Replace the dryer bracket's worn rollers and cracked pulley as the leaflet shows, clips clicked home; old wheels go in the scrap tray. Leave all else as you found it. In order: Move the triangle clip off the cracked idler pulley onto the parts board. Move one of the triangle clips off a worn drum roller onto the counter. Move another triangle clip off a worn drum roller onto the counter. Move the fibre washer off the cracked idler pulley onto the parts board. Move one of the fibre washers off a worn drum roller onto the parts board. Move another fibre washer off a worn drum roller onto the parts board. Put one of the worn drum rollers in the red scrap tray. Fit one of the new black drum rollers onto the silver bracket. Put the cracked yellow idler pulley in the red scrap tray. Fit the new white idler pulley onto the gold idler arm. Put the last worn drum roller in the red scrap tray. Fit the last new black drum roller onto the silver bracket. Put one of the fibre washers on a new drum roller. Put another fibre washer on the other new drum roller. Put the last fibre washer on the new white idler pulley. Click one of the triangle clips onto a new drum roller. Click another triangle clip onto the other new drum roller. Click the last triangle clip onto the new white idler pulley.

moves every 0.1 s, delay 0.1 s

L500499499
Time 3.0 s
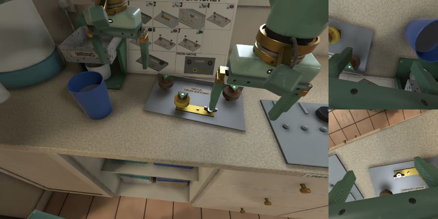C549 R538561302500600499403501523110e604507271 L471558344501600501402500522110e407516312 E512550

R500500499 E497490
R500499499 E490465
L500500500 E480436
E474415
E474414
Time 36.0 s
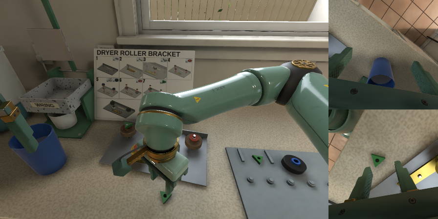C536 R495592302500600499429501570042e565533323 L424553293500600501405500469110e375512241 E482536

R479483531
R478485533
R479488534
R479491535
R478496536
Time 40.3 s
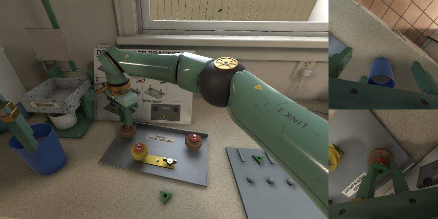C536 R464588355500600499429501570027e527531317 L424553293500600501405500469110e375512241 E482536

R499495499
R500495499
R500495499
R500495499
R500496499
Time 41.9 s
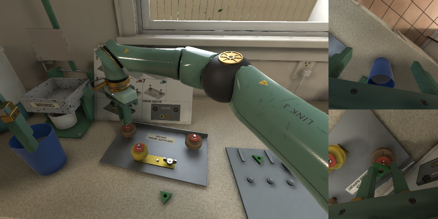C536 R464585352500600499429500570027e528529318 L424553293500600501405500469110e375512241 E482536

R507498471e521499507
R508497467
R507497465
R506497464
R506497464
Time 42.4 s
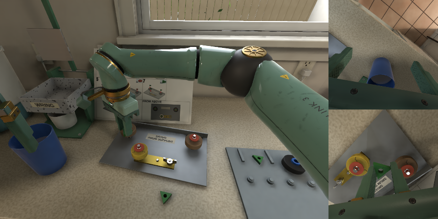C536 R467584337499600500429500570027e538527320 L424553293500600501405500469110e375512241 E482536

R508498464
R509502464
R509506464
R509510466
R510513469
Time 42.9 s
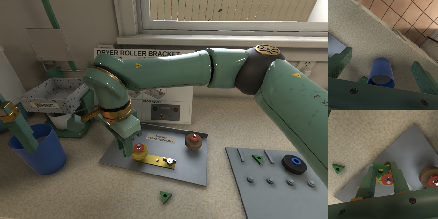C536 R471585318500600500429500570027e544527322 L424553293500600501405500469110e375512241 E482536

R510517472
R510521474
R508525480
R505529486
R503528492
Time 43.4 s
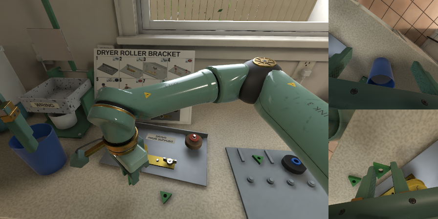C536 R475596306500600499429500570027e546533323 L424553293500600501405500469110e375512241 E482536

R501524496
R500516499
R500509500e500510501
R500503500
hold
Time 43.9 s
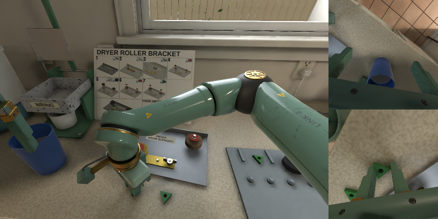C536 R476605304500600499429501570027e546540323 L424553293500600501405500469110e375512241 E482536

hold
hold
R500500500500500500517
hold
hold
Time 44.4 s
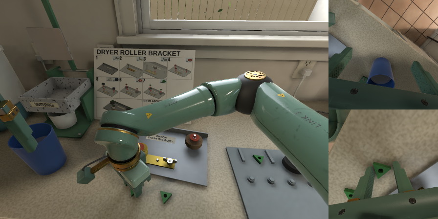C536 R476605304500600499429501570044e546540323 L424553293500600501405500469110e375512241 E482536

hold
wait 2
R500496499
R500491499
R500485499
R501479500
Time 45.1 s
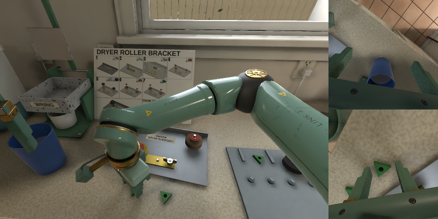C536 R476602304500600499429501570044e546539323 L424553293500600501405500469110e375512241 E482536

R502472500
R502468501
R502468506
R501471512
R502481521
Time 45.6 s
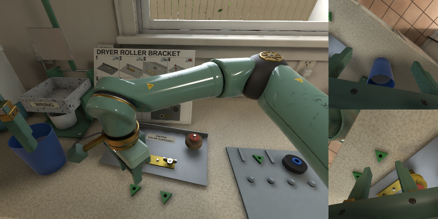C536 R476588306500600499429500570044e547530323 L424553293500600501405500469110e375512241 E482536

R503490529
R504496532
R504498533
R503501532
R502505529
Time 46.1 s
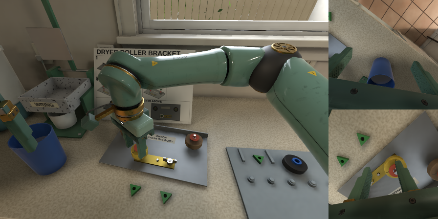C536 R478584321500600498429501570044e551526322 L424553293500600501405500469110e375512241 E482536

R502513519
R501519508
R499517502
R498511500
hold
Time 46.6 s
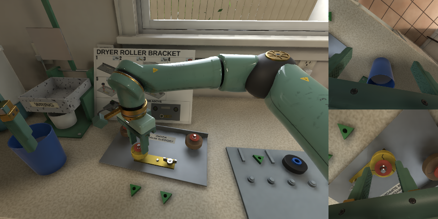C536 R478591328500600499429501570044e551530323 L424553293500600501405500469110e375512241 E482536

hold
hold
R500500500500500500460
R500500500500500500460
R500500499500500500469
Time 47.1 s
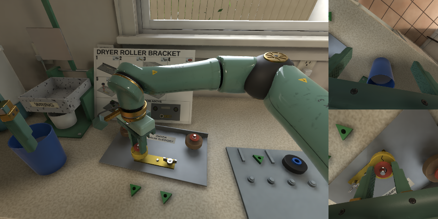C536 R478592328500600499429501570031e551531323 L424553293500600501405500469110e375512241 E482536

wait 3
R500499500
R500498500
R500496500
R500495499
R500494499
R501493500
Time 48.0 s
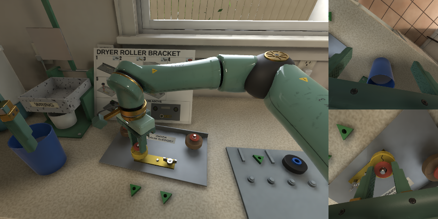C536 R478590328500600499429501570031e551530323 L424553293500600501405500469110e375512241 E482536

R501492501
R501492501
R501493500
R500494500
R500496499
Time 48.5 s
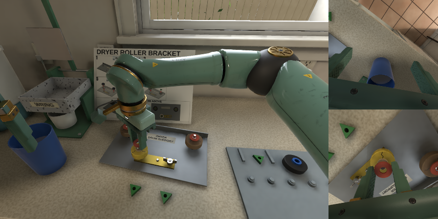C536 R478587329500600499429501570031e551528322 L424553293500600501405500469110e375512241 E482536

R499497499
hold
hold
hold
R504499499
R508499498
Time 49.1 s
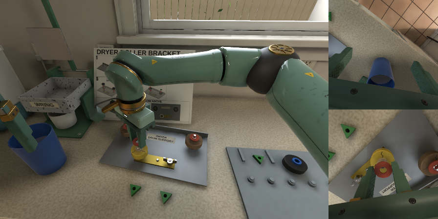C536 R478586329500600499429501570031e551527322 L424553293500600501405500469110e375512241 E482536

R516499496
R523499494
R530499493
R534499492
R536500492e535504497
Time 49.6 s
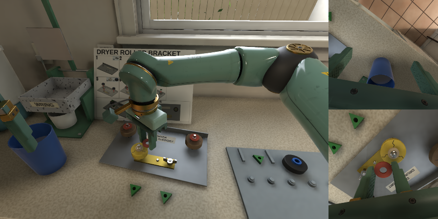C536 R487585327499600499429500570031e560527322 L424553293500600501405501469110e375512241 E482536

R536500492
R536499492
R536498492
R535498492
R535499492
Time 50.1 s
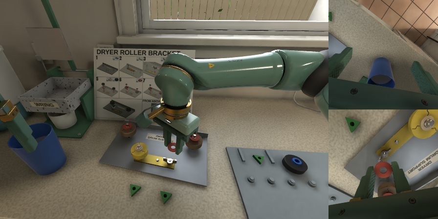C536 R506585322499600499429500570031e579528319 L424553293500600501405501469110e375512241 E482536

R535501492
R534503491
R534503490
R534503491
R535504491
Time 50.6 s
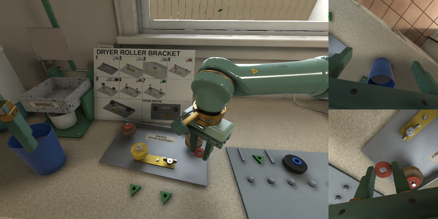C536 R524586318499600499429500570031e597529311 L424553293500600501405501469110e375512241 E482536

R535505491
R536505490
R535505491
R535505491
R534505490
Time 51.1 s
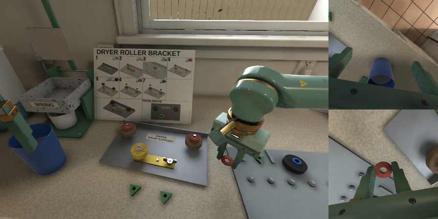C536 R542589313499600499428500570031e614533298 L424553293500600501405501469110e375512241 E482536

R534508490
R531512491
R522518494
R511520496
R503517498
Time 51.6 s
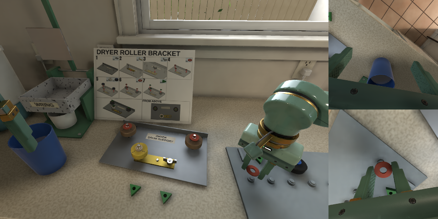C536 R558594309499600499429500570031e625540281 L424553293500600501405500469110e375512241 E482536

R500510499
R499505500
hold
hold
hold
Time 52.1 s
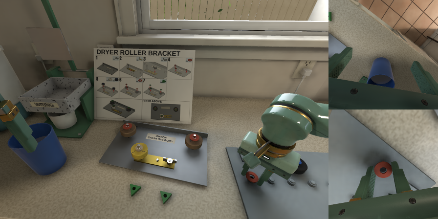C536 R559600308500600499429501570031e626541280 L424553293500600501405500469110e375512241 E482536

hold
R501500500
R502501500
R502502500
R501503500
R500503500
R500504500
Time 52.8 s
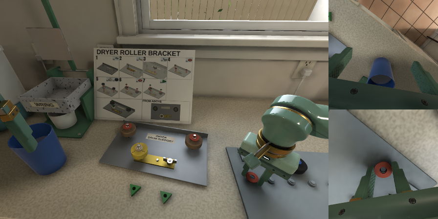C536 R559601309500600499429501570031e626541280 L424553293500600501405500469110e375512241 E482536

R500503500
R500502500
hold
hold
hold
R500499500500500500514
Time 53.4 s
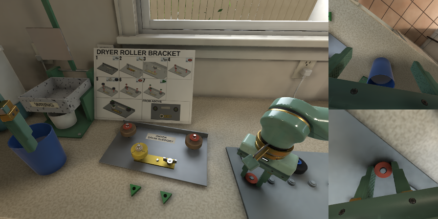C536 R559602309500600499429501570031e626541280 L424553293500600501405500469110e375512241 E482536

R500499500500500500512
hold
hold
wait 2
R501496499
R501492499
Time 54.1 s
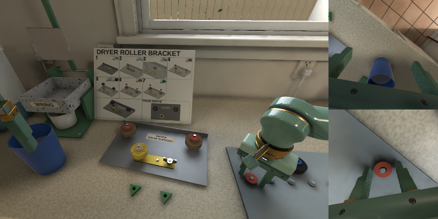C536 R559602309500600499429501570043e626541280 L424553293500600501405500469110e375512241 E482536

R501486499
R501481500
R499475501
R496472504
R489476510
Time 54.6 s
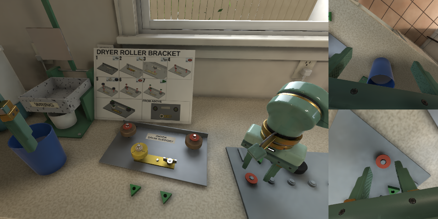C536 R559592309500600499429501570043e626540280 L424553293500600501405500469110e375512241 E482536

R482483516
R477490519e481485530
R474495519
R474497520
R474498520
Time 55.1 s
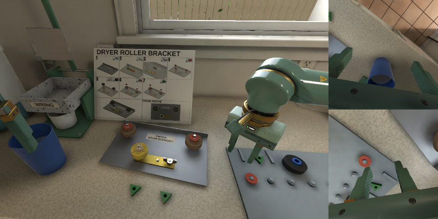C536 R549586318500600498429501570043e618534292 L424553293500600501405500469110e375512241 E482536

R474497520
R474496520
R474496519
R474496518
R475496518
